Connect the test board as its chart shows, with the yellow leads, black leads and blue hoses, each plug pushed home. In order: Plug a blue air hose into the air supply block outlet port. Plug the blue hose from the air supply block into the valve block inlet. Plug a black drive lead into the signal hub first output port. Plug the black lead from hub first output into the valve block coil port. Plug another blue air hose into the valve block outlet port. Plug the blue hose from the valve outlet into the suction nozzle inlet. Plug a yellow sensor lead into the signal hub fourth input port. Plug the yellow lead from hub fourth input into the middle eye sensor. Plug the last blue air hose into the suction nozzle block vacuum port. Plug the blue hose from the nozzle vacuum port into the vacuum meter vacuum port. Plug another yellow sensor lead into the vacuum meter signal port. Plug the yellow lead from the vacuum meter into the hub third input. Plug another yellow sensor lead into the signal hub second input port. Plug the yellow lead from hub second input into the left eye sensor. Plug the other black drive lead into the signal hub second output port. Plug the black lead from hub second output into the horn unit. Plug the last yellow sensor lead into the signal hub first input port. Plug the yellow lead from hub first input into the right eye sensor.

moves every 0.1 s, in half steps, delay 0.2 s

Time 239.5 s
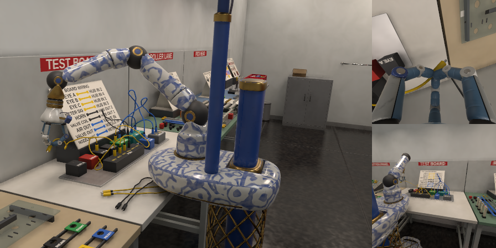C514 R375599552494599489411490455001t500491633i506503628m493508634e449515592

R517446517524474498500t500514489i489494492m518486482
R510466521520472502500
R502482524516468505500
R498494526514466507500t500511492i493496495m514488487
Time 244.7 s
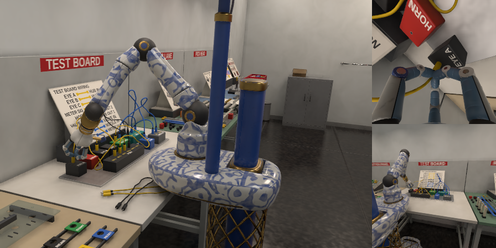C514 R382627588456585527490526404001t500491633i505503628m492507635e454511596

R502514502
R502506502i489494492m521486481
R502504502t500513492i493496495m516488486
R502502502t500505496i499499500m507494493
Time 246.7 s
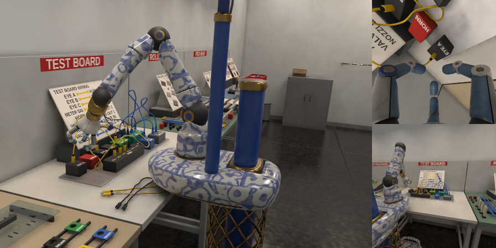C514 R394610579458587525486521403039t500472633i524514632m476514633e472497590

R519502463470520494500
R517504465468522494500
R517504465469524492500t500501500i499500500
R515504465471522492500
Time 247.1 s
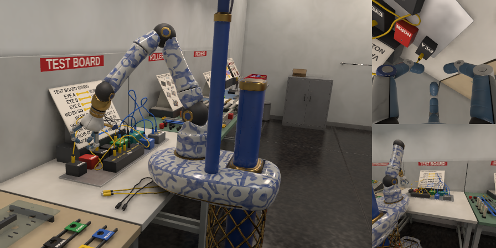C514 R399609571463592512472502404042t500471633i525514632m475514633e475496591

R515504463471522492500
R517504463471522490500t500501500m501500500
R517504463471522488500
R515504461471522488500
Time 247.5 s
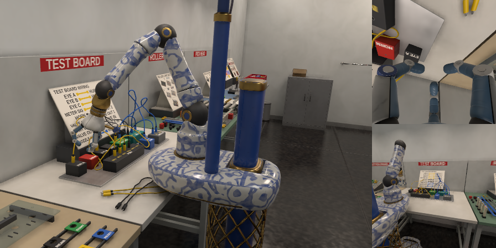C514 R403610562470595497455483412041t500472633i525514632m475514633e475497595

R515502463473522488500i499499500m501499500
R517502465473522486500i500500501
R517504465473522486500t500502499i497498499m503498499
R517504465475522484500t500501500i499499500m501499500
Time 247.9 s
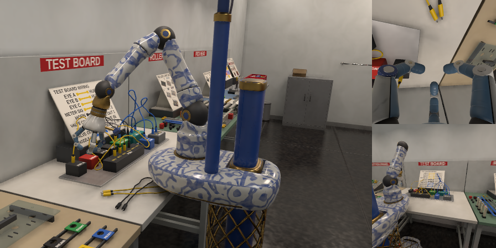C514 R407611553477595482439471426040t500472633i524514632m476514633e473500600

R517504463475522484500t500502499i497498498m503498498
R517504463475522484500t500499500i500500501m500500501
R517504465475522482500t500500501
R517504465475520480500t500499501i501501501m499501501
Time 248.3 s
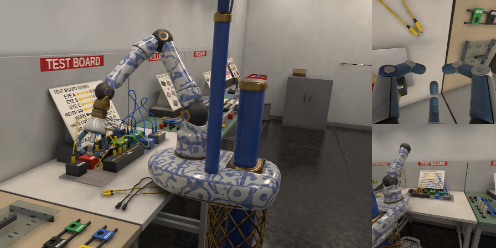C514 R411611544483593467424466445035t500474632i522513632m478512632e471503605

R517502465475518480500t500501500
R514502469479518482500t500501500
R512502477485514487500i499500500
R507500485489508491500
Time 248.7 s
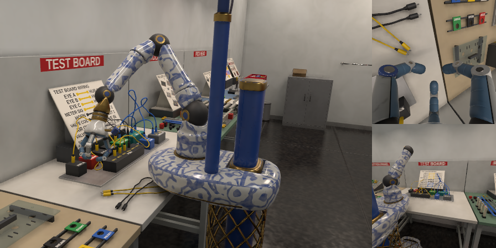C514 R415612535490588453412470464037t500473633i523513633m478513633e467508610

R503500492494504496500
hold
hold
hold
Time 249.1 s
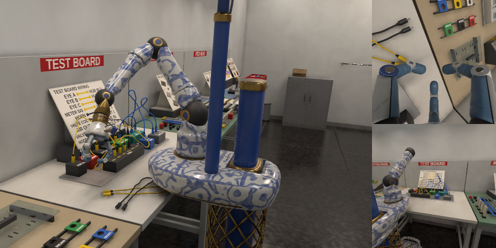C514 R416612532492585448408473471036t500474633i522513633m477513633e466509612

B499500500
B491498500
B477494499
R506496500500500500500 B464489499
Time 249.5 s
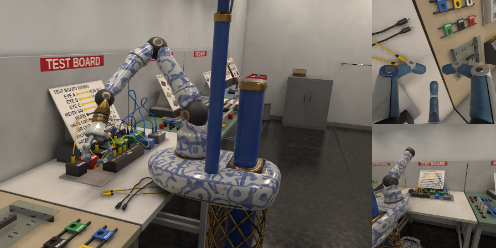C514 R416612532492585448408473471036t500474633i522513633m477513633e468509611

B455487499
R502500500 B452486499
B455487499
B464490499
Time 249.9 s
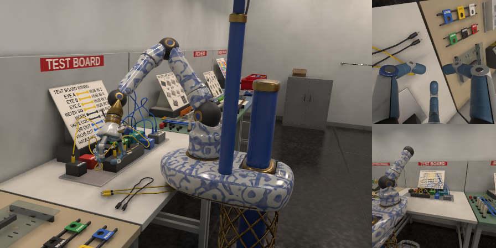C514 R434612531492585448408474471036t500474633i522513633m477513633e487510610

B477494499
hold
hold
hold
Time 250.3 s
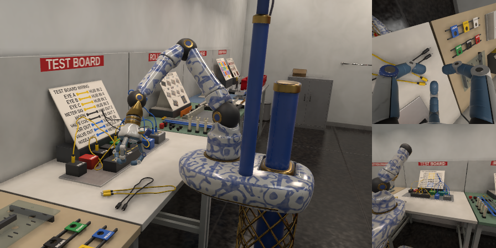C514 R448612530491585448408473472036t500474633i522513633m477513633e498509610

hold
hold
hold
hold
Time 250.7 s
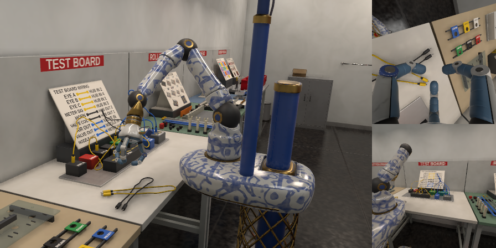C514 R448612530492585448408474472036t500474633i522513633m477513633e498509610

hold
R504530498
R508558499
R508564497500498500500
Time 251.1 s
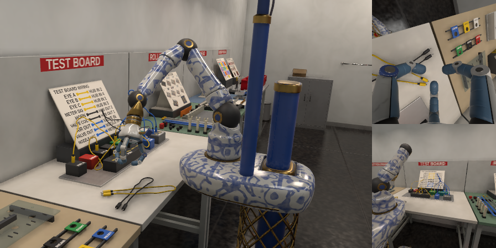C514 R448613530492585448408473472036t500474633i522513633m477513633e496511609

R510558495
R508544495
R504528494
R502514498
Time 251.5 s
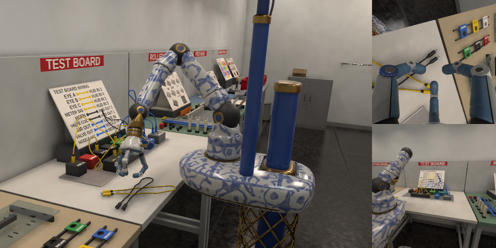C514 R450626529493585448408474470036t500474633i522513633m477513633e489516608

hold
hold
hold
R505518486499500488500
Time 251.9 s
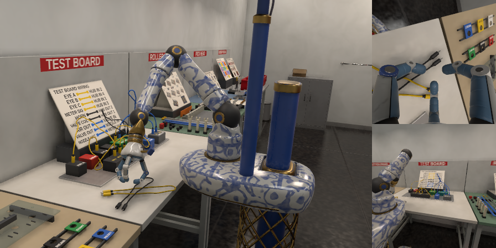C514 R450629529492585448408474471036t500474633i522513633m477513633e487517607

R510536473496500478500
R506540468496500474500
R506538470496500474500t500497500i503501500m498501500
R506532476498500480500t500494500i505503500m495503500
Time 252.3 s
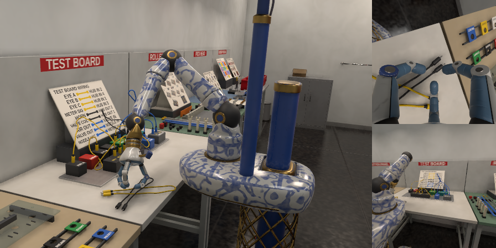C514 R452634525502584446406484471036t500474633i522513633m477513633e483522607

R503526484499500486500
R503524492499500492500
R500524500
R500516502i501500500
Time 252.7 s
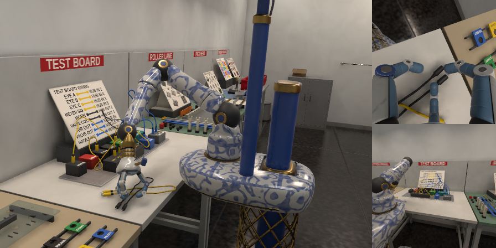C514 R453642520514582445404497471047t500468633i527516633m473516633e473533605

R498508500
R486504501
R472502502
R466500501
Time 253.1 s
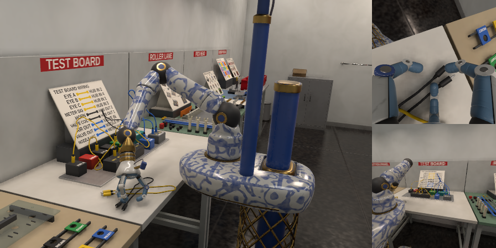C514 R453644520514582445404497471047t500468633i527516633m474515632e472535605

R466500501m497501502
R466500501
R468498502m496501502
R480484500
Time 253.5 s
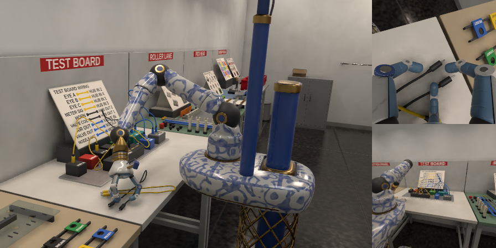C514 R444644521514582445404497471046t500468633i527516633m474515632e471538604

R496472500500500502500t500502500i497498500m501499501
R516482495503500514500t500508500i492496500m509496500
R531500488504500528500t500511500i489494500m510495499
R537512487504500532500t500510500i490494500m509495499
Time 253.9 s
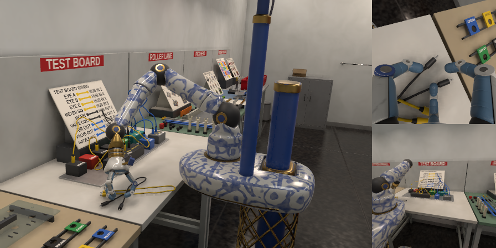C514 R443640521510583445405493471043t500470633i525514633m474514634e472534603

R537516491504500530500t500505500i496498500m504498500
R522518496502500520500t500502498i496498497m505497497
R508518499t500499500i501501500m501500500
R502520500t500499500
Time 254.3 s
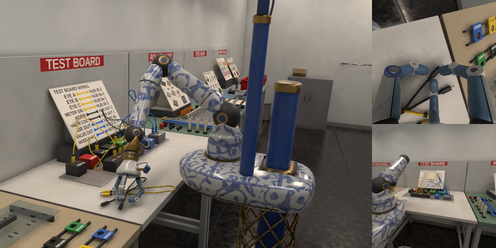C514 R449644518494585447408475471025t500480633i517510633m482510633e474527598

R500522500t500500501i502501501
R500520498m496501503
R498518498m493501506
Rm491502507
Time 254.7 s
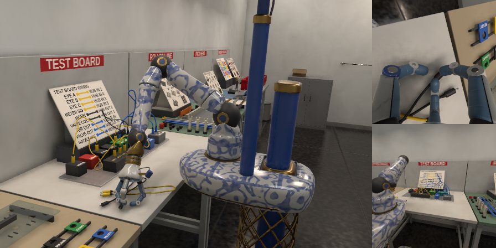C514 R450648519492585448408473471021t500480632i517510633m488509628e473528595

Rt500503501i498498500m496500506
Rt500505501i496497500m499499505
Rm499499504
Rt500504501i496498500m500498503
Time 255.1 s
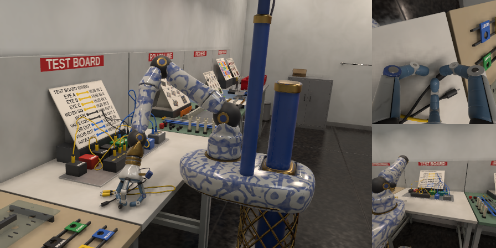C514 R450648519493585448408474471017t500483632i516509633m489508630e472528595

Rt500504501i495498500m501498503
Rt500504501i496498500
Rt500504501i496497500m501498503
Rt500504501i496497500m501497503
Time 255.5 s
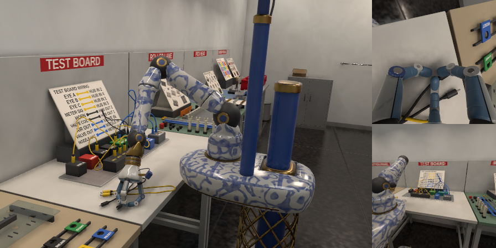C514 R450648519493585448408474470007t500489632i511507633m493506630e472528595

Rt500504501i496497500m501497502
Rt500504501i495497500m501497502
Rt500505500i494497499m502497501
Rt500505500i494497499
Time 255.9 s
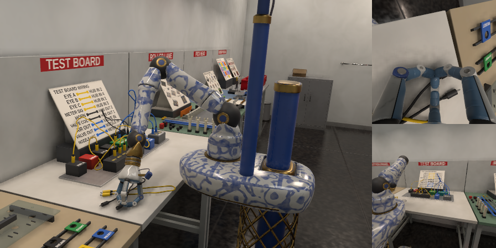C514 R450648519492585448408474470000t500493633i509504634m495505631e472529595

Rt500506499i493497498m503496501
Rt500506499i492496497
Ri492496497m503495500
R498510496t500503498i494497496m502496499
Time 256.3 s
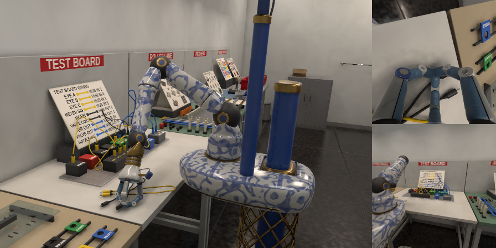C514 R450648519492585448408473470000t500495634i508504636m496506633e472528595

R498508496t500506495i490495492m505494495
R498502496t500511492i484491486m511490490
R498492496t500516488i479488480m516487484
R498474498t500516487i478488479m517487483
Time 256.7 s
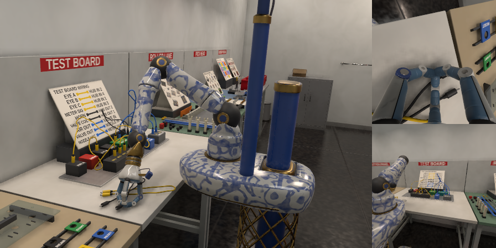C514 R450648519492585448408473470000t500495634i507504636m496505633e472528595

R498458500m518487482
R500452502t500516487
R500456502
R500474500
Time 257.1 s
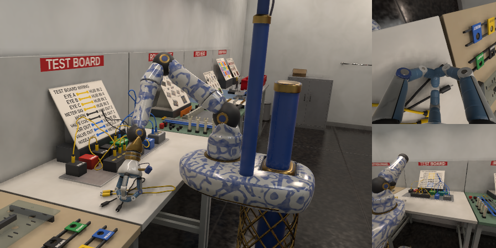C514 R449640519492585448408473471000t500495634i507503635m496505633e477523597

Rt500503497i493497495m504495497
hold
Rt500504496i492496494m505494496
Rt500508493i488494490m509492492
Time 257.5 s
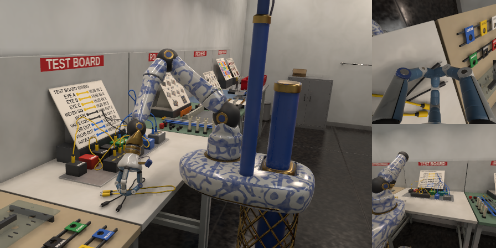C514 R449637519492585448408474471000t500494635i507503635m496505634e479521598

Rt500510493i486493489m510492491
Rt500510492i485492487m512491489
Rt500511492i484492487m513491489
Rm512491489
hold
Ri485492487
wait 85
R493492514t500509492i486493488m511492490
R488486525500502500500t500506495i490496492m507494494
R486486531500504500500t500496498i500501497m497500498
R486488527500504500500t500499499i499501498m498499499
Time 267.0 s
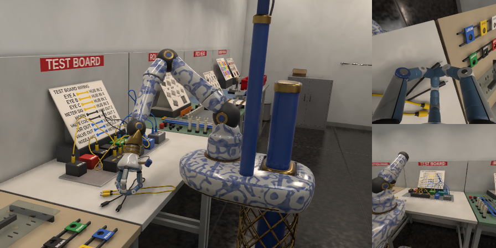C514 R448636521492585448408474471000t500494634i507503635m496505633e480521600

R488490521t500494499i504503498m493502500
R491492513500502500500t500490500i508506499m490505501
R496496506t500485501i513508499m486507500
Rt500486500i512507500m488507500
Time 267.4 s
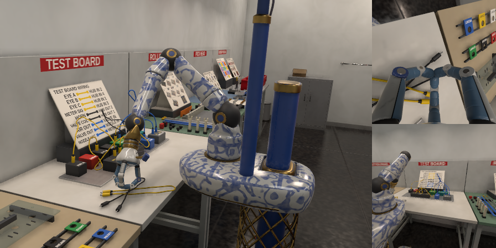C514 R446633526491585448407474473004t500490633i509505633m492505632e483520604

Rt500491500
hold
hold
hold
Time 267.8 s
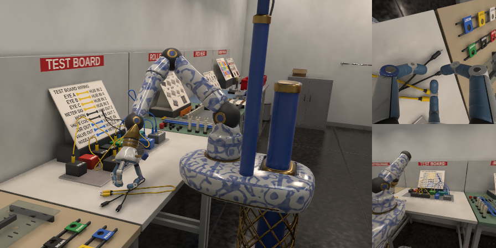C514 R445633526491585448407474473033t500475633i521512632m479512632e483520604

hold
R502500500
hold
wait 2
R501516486t500506500i496498500m504497500
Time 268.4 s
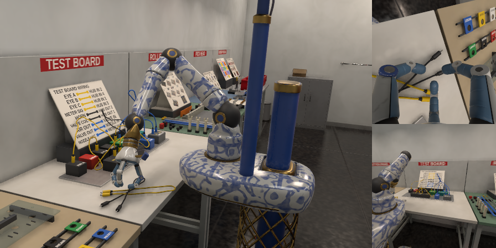C514 R446633526491585448407474473035t500474633i522512632m478513633e483520604

R500534474
R498542470t500506500i496498500m504497500
R500542472502500500500t500500499i498499499m502499499
R500532476t500504497i494496496m506497496
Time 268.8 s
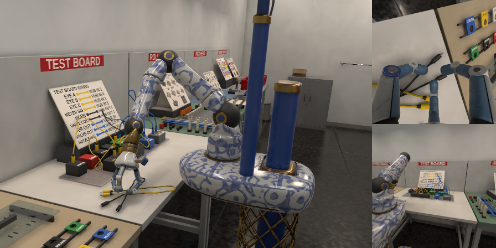C514 R445639522491585448407474473026t500479633i519511633m482510633e477524600

R499524482t500499499i498499499m502499499
R501522488t500503498i495497497m505497497
R501524490t500498501i503502502m497502502
R499520492t500499501
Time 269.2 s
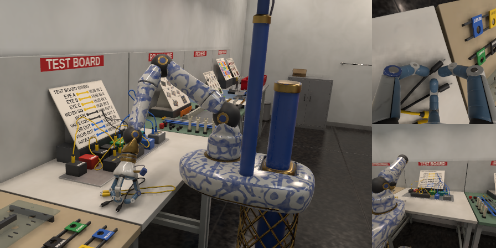C514 R445646517491585448407474473020t500481631i515509630m485509630e473527594

R498512496t500498502
hold
R498508498t500501503i498499501m500499502
Rt500504502i496498501m502498502
